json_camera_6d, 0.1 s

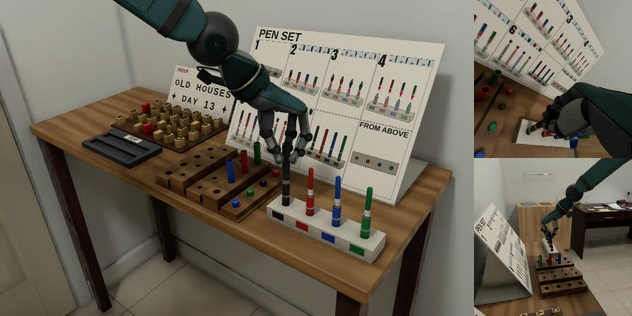R 83 -5 695, 10 94 34, 92 -22 33, 2, tips 16 37 124, 25 52 126, 6 56 125. Camera 1257, -7 -87 -48
{"arm": {"position": [0.083, -0.005, 0.695], "rotation": [-0.387, -0.278, 0.879, 0.917, -0.217, 0.334], "gripper": 0.002, "thumb": [0.016, 0.037, 0.124], "index": [0.025, 0.052, 0.126], "middle": [0.006, 0.056, 0.125]}}

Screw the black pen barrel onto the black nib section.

{"arm": {"position": [0.092, -0.006, 0.697], "rotation": [-0.391, -0.304, 0.869, 0.920, -0.138, 0.366], "gripper": 0.000, "thumb": [0.016, 0.046, 0.121], "index": [0.024, 0.049, 0.125], "middle": [0.006, 0.050, 0.122]}}
